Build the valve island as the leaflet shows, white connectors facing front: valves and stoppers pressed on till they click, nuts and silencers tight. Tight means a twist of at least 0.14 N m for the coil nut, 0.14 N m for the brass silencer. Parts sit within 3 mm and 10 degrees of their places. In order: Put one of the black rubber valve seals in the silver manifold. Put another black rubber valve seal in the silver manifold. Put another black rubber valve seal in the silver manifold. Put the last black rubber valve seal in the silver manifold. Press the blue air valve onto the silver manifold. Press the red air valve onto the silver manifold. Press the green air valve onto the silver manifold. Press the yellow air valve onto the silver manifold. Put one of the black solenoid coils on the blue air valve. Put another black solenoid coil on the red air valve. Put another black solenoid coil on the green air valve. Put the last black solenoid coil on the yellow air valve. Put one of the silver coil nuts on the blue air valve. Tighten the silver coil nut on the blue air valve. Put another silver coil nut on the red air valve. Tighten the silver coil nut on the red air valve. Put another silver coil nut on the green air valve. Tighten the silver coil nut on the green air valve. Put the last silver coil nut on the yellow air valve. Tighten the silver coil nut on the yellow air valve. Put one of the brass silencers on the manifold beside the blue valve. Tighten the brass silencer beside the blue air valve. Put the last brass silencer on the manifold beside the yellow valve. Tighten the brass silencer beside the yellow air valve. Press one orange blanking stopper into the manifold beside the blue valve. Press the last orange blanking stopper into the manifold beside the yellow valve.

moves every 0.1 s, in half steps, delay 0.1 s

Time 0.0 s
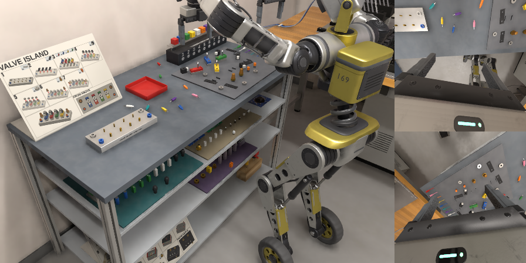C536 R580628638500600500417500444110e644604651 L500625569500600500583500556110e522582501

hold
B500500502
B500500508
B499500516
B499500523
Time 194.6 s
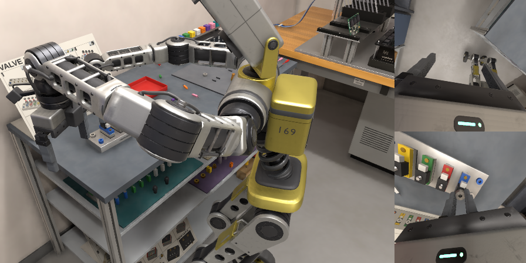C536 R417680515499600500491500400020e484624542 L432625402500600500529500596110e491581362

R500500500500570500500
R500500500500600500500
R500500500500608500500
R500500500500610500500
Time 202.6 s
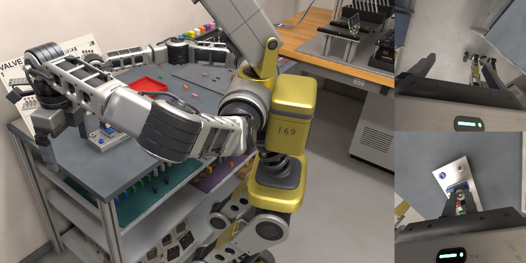C536 R416680516500600500456500590020e484624541 L432625402500600500529500596110e491581362

R503500501500614500500
R503500501499612498500
R503500501499612498500
R503500501500614500500
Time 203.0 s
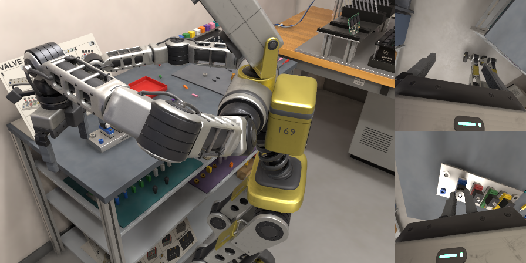C536 R417680516500600500539500592020e484624541 L432625402500600500529500596110e491581362

R503500501500614500500
R503500501499614498500
R503500501499614498500
R502500499500614500500
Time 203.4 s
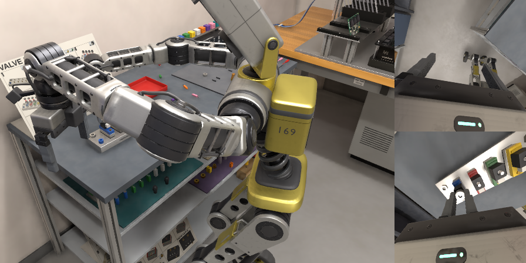C536 R417680516500600500592500540020e484624541 L432625402500600500529500596110e491581362

R502500499500614500500
R500500500500612500500
R500502500500612500500
R500502500500612500500
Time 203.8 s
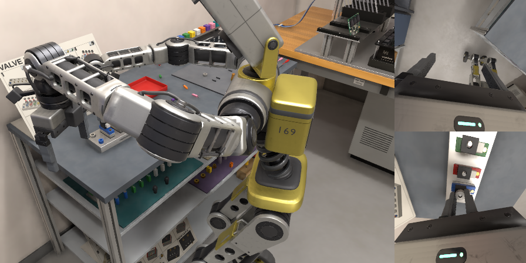C536 R417680516500600500585500447020e484624541 L432625402500600500529500596110e491581362

R500502500500588500500
R500502500500542500500
hold
hold
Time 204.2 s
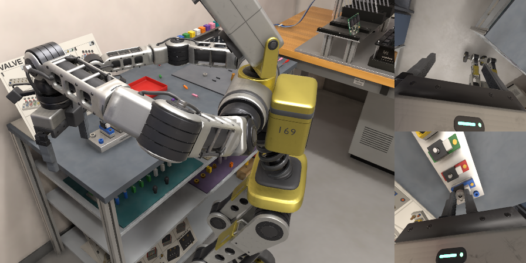C536 R417680515500600500558500418020e484624541 L432625402500600500529500596110e491581362

R500502500500500500515
R500502500500500500509
R500500500
hold
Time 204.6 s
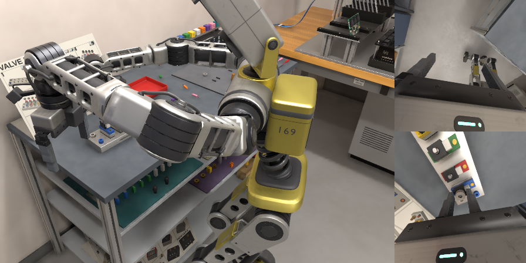C536 R417681515500600500558500418029e484624541 L432625402500600500529500596110e491581362

R500498500500492500500
R500500500500452500500
R500500500500410500500
R500500500500392500500
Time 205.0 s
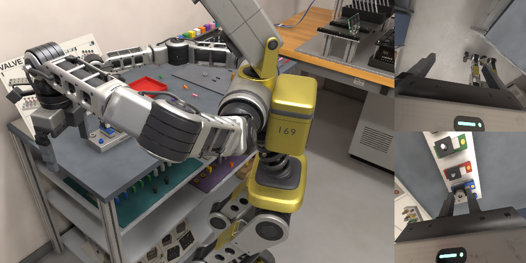C536 R417681516500600500576500435029e484624541 L432625402500600500529500596110e491581362

R500498500500388500500
R500498500500388500500
R500500500500388500500
R500500500500388500500
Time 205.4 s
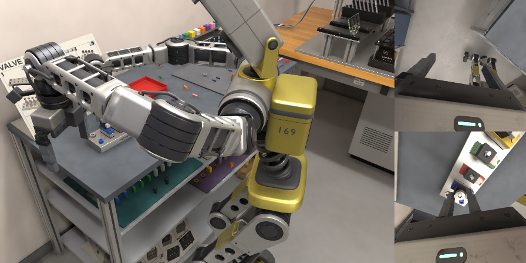C536 R417680516500600500599500515029e484624541 L432625402500600500529500596110e491581362

R500500500500388500500
R500500500500388500500
R500500500500388500500
R500500500500388500500
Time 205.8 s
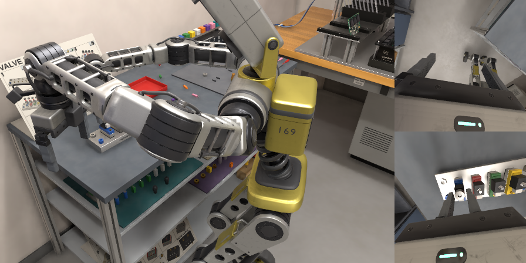C536 R417680516500600500544500590029e484624541 L432625402500600500529500596110e491581362

R499500498500388500500
R499500498500388500500
R500500500500388500500
R500500500500388500500
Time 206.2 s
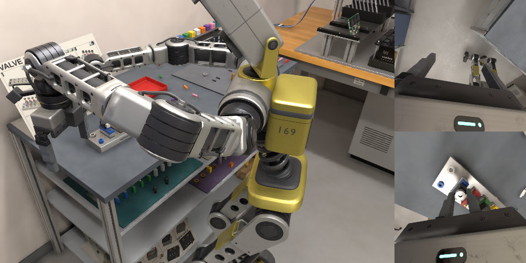C536 R417680516500600500471500596029e484624541 L432625402500600500529500596110e491581362

R500500500500388500500
R500500500500388500500
R500500500500388500500
R500500500500388500500
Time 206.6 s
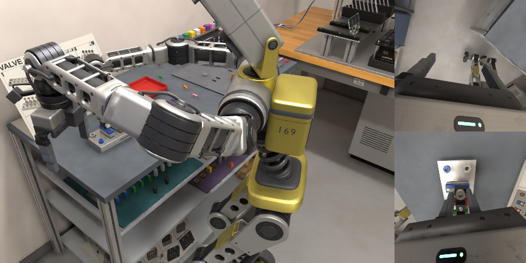C536 R417680516500600500409500541029e484624541 L432625402500600500529500596110e491581362

R500500500500388500500
R501500502500388500500
R501500502500396500500
R500500500500436500500
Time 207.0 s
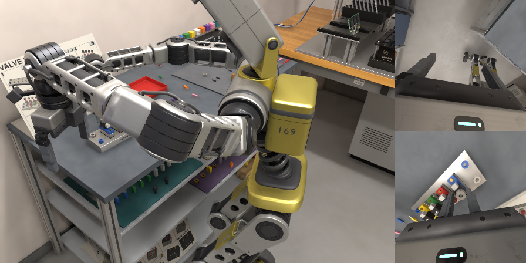C536 R417680516500600500413500450029e484624542 L432625402500600500529500596110e491581362

R500500500500478500486
hold
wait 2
R503500501500502500494
hold
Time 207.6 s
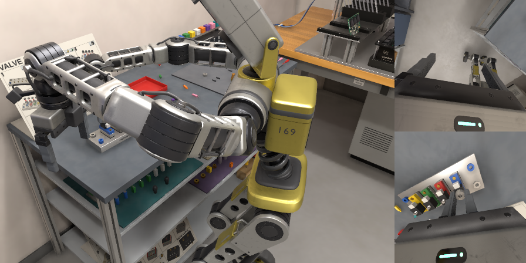C536 R416680515499600500419499442020e484624542 L432625402500600500529500596110e491581362

hold
R501500502499548498500
R501500502499598498500
R501500502500616500500
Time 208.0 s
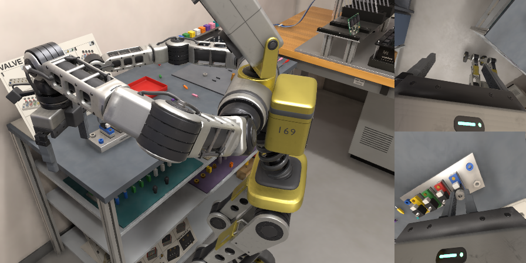C536 R416680515500600500407500464020e484624541 L432625402500600500529500596110e491581362

R501500502500616500500
R503500501500616500500
R503500501500616500500
R503502501499616498500
